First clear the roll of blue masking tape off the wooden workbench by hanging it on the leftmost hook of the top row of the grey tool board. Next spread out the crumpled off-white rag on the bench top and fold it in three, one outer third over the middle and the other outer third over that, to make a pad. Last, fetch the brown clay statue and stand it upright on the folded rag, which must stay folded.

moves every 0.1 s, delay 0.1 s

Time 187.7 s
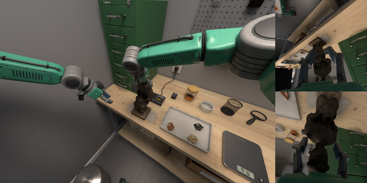C542 R509588366527586544416499554075e567518302 L459604348547584525452501588038e368518298 E508542

R497497491e498503501
R493496484e497501500
R489496477e494498499
R488495473e493496498
R488493471e494494498
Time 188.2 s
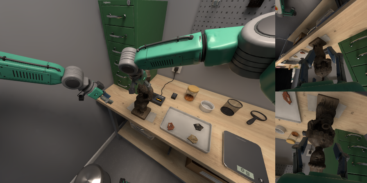C542 R505587357527586544416499554075e566516302 L459605348547584525452501588038e368518298 E508542

R491492469e496493498
R496489465e501489497
R500487460e504487496
R502485458e505486495
R501487459e503488495
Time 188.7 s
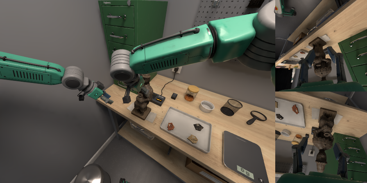C542 R502583341526586544415499553075e567511300 L460605348547584525452501588038e368518298 E508542

R501488468e501491496
R501490477
R501494488
hold
hold
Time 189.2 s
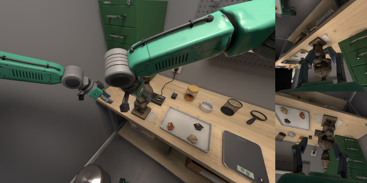C542 R502578329527586544416499554075e569505298 L459604348547584525452501588038e368518298 E508542

hold
hold
hold
hold
hold
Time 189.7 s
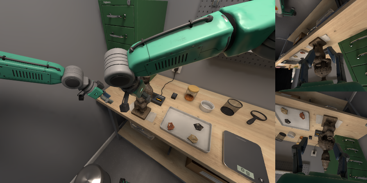C542 R502578329527586544416499554075e568505298 L459604348547584525452501588038e368518298 E508542

hold
hold
hold
hold
hold
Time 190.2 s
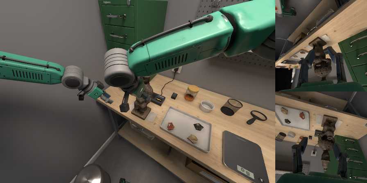C542 R502578329527586544416499554075e568505298 L459604348547584525452501588038e368518298 E508542

done
